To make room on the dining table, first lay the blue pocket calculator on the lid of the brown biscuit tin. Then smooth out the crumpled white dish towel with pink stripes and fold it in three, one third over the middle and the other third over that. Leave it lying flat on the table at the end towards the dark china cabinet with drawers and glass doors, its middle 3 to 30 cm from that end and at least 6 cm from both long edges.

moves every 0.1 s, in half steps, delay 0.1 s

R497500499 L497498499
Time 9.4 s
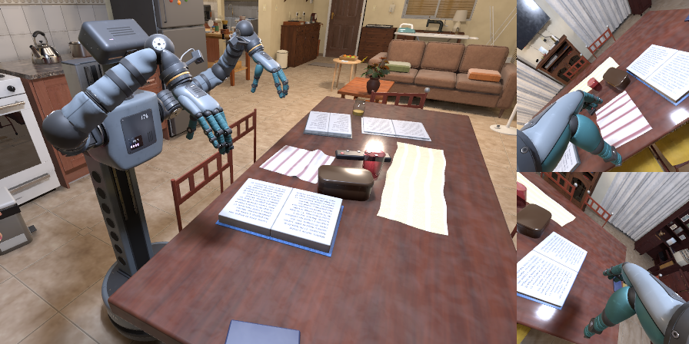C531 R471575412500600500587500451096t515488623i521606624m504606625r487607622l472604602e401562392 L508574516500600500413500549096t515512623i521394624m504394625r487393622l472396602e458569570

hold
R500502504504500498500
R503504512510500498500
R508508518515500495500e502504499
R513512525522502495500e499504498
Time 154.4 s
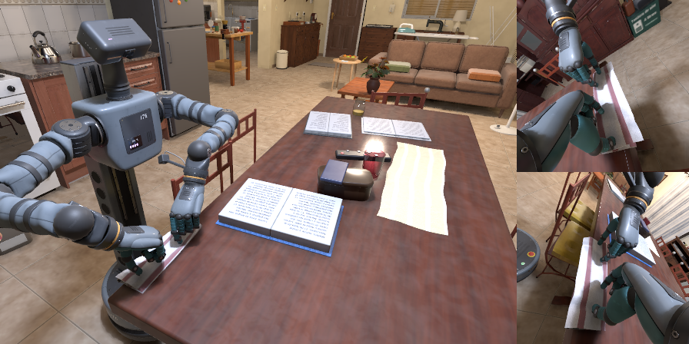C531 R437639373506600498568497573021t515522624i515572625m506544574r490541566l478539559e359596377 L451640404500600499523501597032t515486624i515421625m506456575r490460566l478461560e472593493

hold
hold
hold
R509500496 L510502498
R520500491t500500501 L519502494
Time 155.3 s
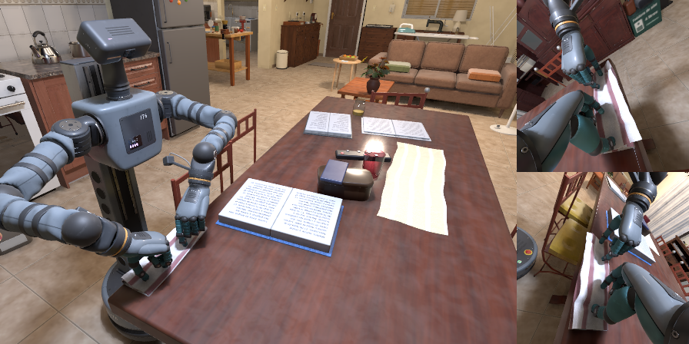C531 R441640371507600497568497573021t516522625i515572625m506544574r490541566l478539559e364598377 L456640401500600499523501597032t515486624i515421625m506456575r490460566l478461560e471594491

R513502494 L515500495
R504502498
hold
hold
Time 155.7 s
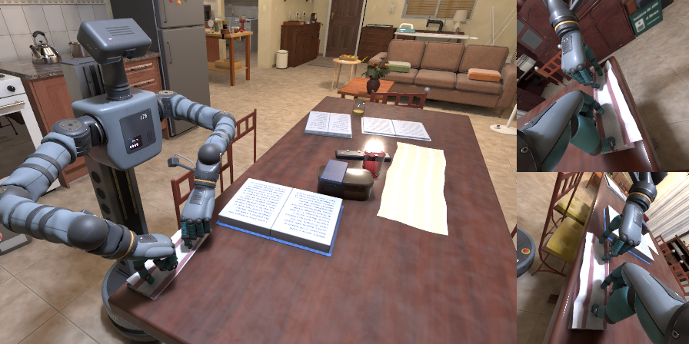C531 R445640369507600497568497573020t516523625i515572625m506544574r490541566l478539559e368598377 L459640400500600499523501597032t515486624i515421625m506456575r490460566l478461560e470594489

R514502496t498499500e522494499 L515502495
R529502487t498499499e543496503 L529502487e489500481
R536502483 L536500483
R535502484 L536500483
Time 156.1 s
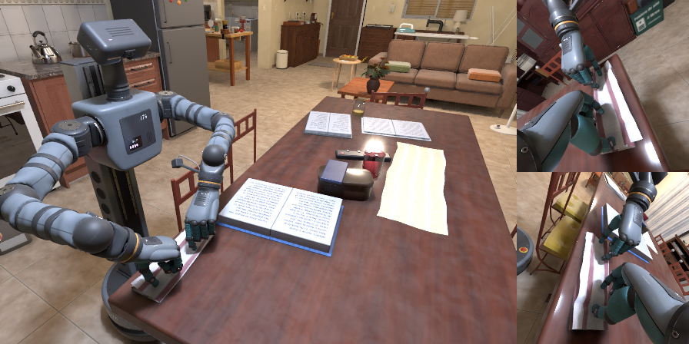C531 R449640367507600498568497573021t515522624i515572625m506544574r490541566l478539559e373597377 L463640398500600499523501597032t515486624i515421625m506456575r490460566l478461560e469594488

R533500485 L535500484
R533500485 L533500485
R521500493 L518500492
L504500500
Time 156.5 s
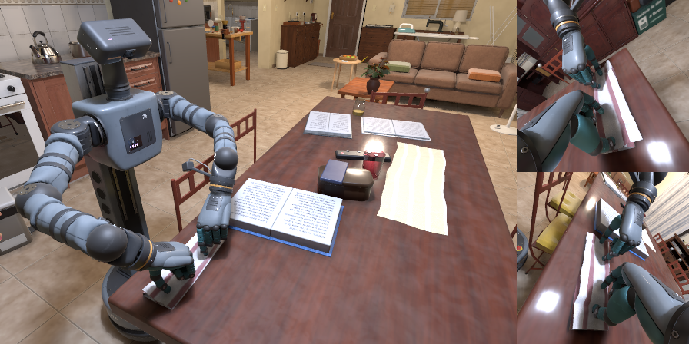C531 R456640363506600498568497573021t514522624i515572625m506544574r490541566l478539559e383597379 L471640394500600499523501597032t515486624i515421625m506456575r490460566l478461560e465594482

Rt500500501
hold
R498498501 L499498503
R498484501 L499484503
R497464503t500497500i500502500 L497462503t500503500i500497500
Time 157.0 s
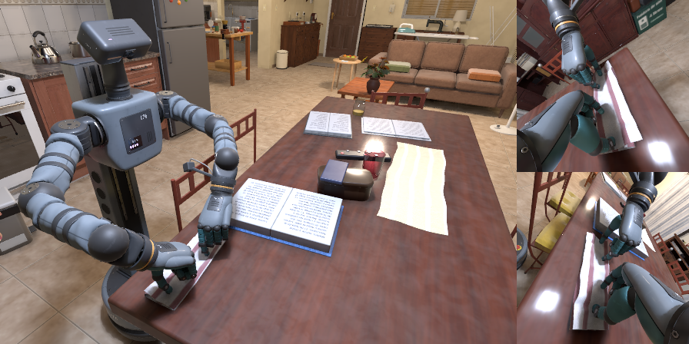C531 R456640363507600497568497573020t515523624i515572625m506544574r490541566l478539559e385597379 L471640393500600499523501597032t515486624i515421625m506456575r490460566l478461560e465594481

R492444506t500493500i500507500e503490501 L491436509t500505500i500495500e503460501
R484430507t500498500i500502500e494472496 L487418515t500503500i500498500e505448511
R472432506t501494500i500505500 L485416531t500506500i500494500e514450520
R463436501500502500500t501498500i500501500 L484426547499500498500t500502500i500498500e523458542
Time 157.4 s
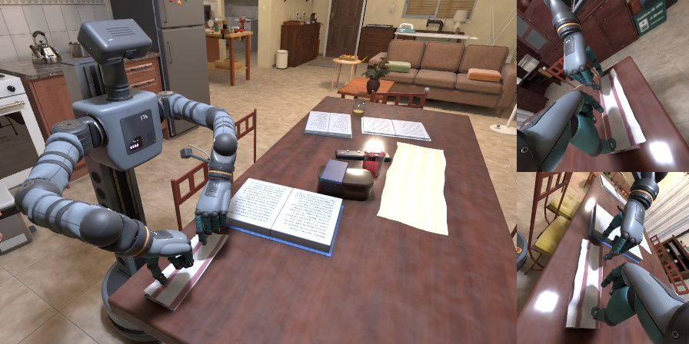C531 R455630363507600497568497573027t514518625i515576626m506544574r490541566l478539559e383593378 L470628394500600499523501597038t515489624i515417625m506456575r490460566l478461560e466586483

R451446498497508499500t500493500i500507500 L487442568498496495500t500507500i500493500
R441456496494512496500t500500499i500501500 L487458583498492490500t500504500i500497500
R433462493493514494500t500495500i500505500 L486466594498492490500t500506500i500494500
R425462490495514494500t500499500i500501500 L484466601498492490500t500503500i500497500
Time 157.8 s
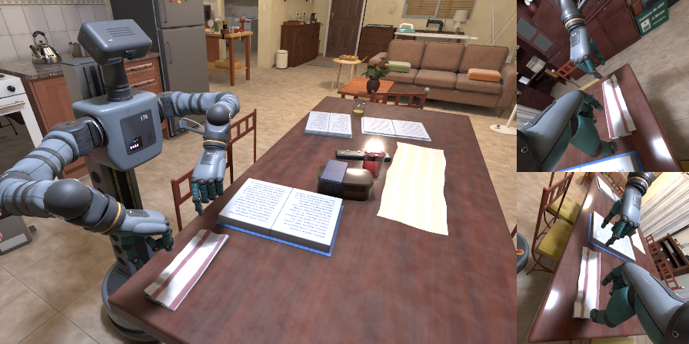C531 R445618362508600494572498570034t515513625i515581626m506544574r490541566l478539559e372589376 L467615408505600497520502598046t515495624i515411626m506456575r490460566l478461560e474577498

R422462487495514494500t500493500i500506500 L485464603499492492500t500506500i500494500
R422464487494514496500t500489500i500510500 L485466603500492491500t500510500i500490500e506470590
R444476492497510497500t500485500i500515500 L491476572501494493500t500514498i500487498e500480559
R478490499t500483500i500514500 L496490530e500496520
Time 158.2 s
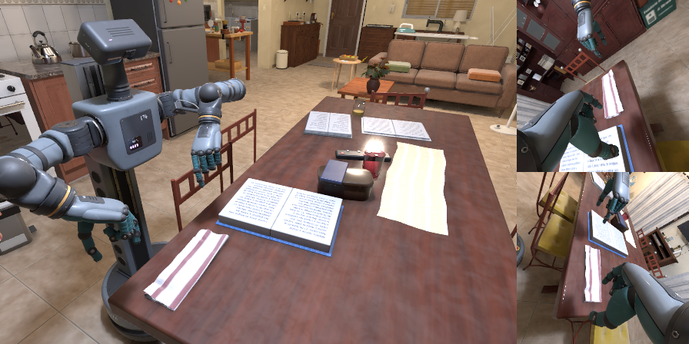C531 R428609359512599488579498561043t515508624i515586626m506544574r490541566l478539559e355588377 L464607430513599496514503599058t515502625i515404626m506456575r490460566l478461560e478571519

Rt500485498i500514498 Le500500500
hold
hold
hold
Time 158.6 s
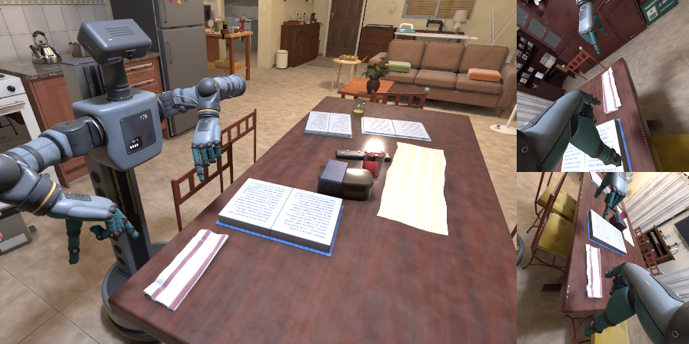C531 R426609358512599488580497560070t515489623i515604624m506544574r490541566l478539559e352588378 L464606433514599496513502599072t515512623i515395624m506456575r490460566l478461560e478570522

hold
hold
hold
hold
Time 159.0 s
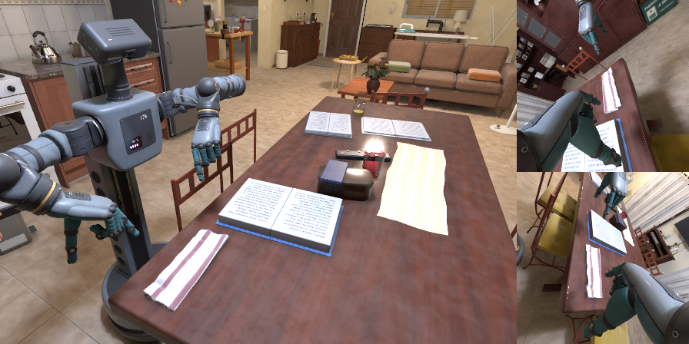C531 R425608358512599488580497560072t515487623i515606624m506544574r490541566l478539559e352588378 L464606433514599496513502599072t515513623i515395624m506456575r490460566l478461560e478570522

hold
hold
hold
hold
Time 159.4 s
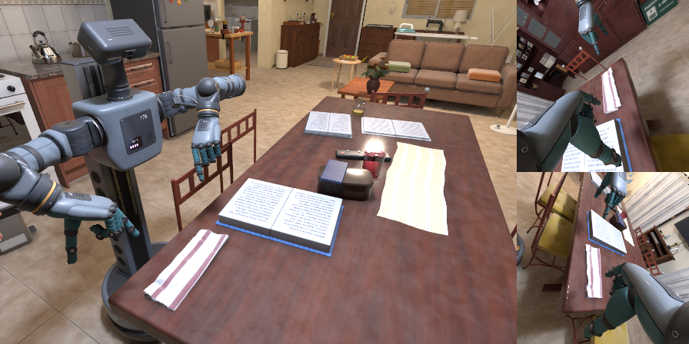C531 R425608358512599488580497560072t515487623i515606624m506544574r490541566l478539559e352588378 L464606433514599496513502599072t515513623i515395624m506456575r490460566l478461560e478570522

hold
hold
hold
hold
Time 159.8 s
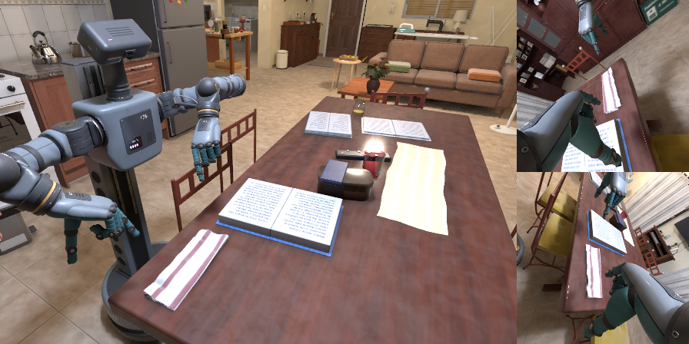C531 R425608358512599488580497560072t515487623i515606624m506544574r490541566l478539559e352588378 L464606433514599496513502599072t515513623i515395624m506456575r490460566l478461560e478570522

done
